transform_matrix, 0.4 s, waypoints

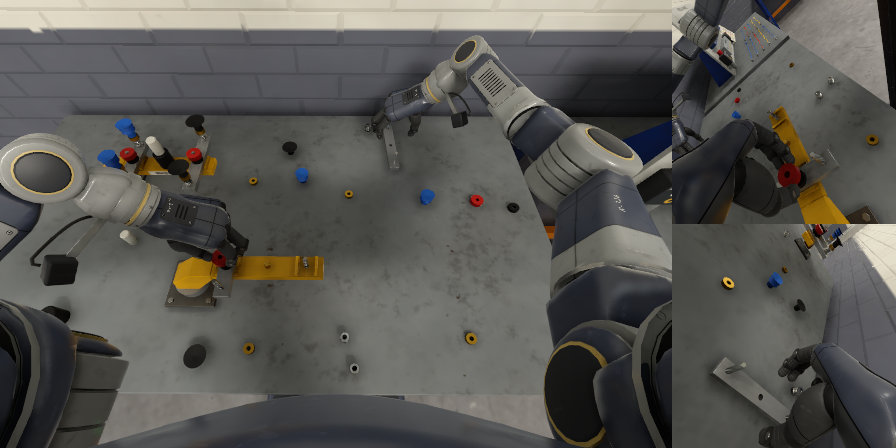R 679 -152 56, 24 1 -97, -4 100 0, 65, tips 16 4 125, 23 83 125, 6 86 125, -10 40 66, -22 39 59. L 291 193 147, 1 0 -100, 1 100 0, 22, tips 14 -27 125, 24 -63 126, 6 -65 125, -10 -43 56, -22 -42 51. Base. Head 0 60. Camera 100 1 589, 50 0 -87, 0 -100 0
right matrix: -0.970 -0.037 0.242 0.679 -0.036 0.999 0.008 -0.152 -0.242 -0.001 -0.970 0.056; gripper: 0.065; thumb: 0.016 0.004 0.125; index: 0.023 0.083 0.125; middle: 0.006 0.086 0.125; ring: -0.010 0.040 0.066; little: -0.022 0.039 0.059
left matrix: -1.000 0.006 0.014 0.291 0.006 1.000 -0.003 0.193 -0.014 -0.003 -1.000 0.147; gripper: 0.022; thumb: 0.014 -0.027 0.125; index: 0.024 -0.063 0.126; middle: 0.006 -0.065 0.125; ring: -0.010 -0.043 0.056; little: -0.022 -0.042 0.051
base: 0.000 0.000 0.000
head: 0.000 1.048

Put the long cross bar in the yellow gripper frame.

right matrix: -0.969 -0.032 0.244 0.677 -0.030 0.999 0.011 -0.148 -0.244 0.004 -0.970 0.033; gripper: 0.046; thumb: 0.015 0.017 0.125; index: 0.023 0.076 0.125; middle: 0.006 0.077 0.125; ring: -0.010 0.040 0.065; little: -0.021 0.039 0.058
left matrix: -1.000 -0.007 0.015 0.291 -0.007 1.000 -0.002 0.192 -0.014 -0.002 -1.000 0.147; gripper: 0.008; thumb: 0.015 -0.035 0.123; index: 0.022 -0.058 0.124; middle: 0.006 -0.061 0.124; ring: -0.011 -0.043 0.056; little: -0.022 -0.041 0.051
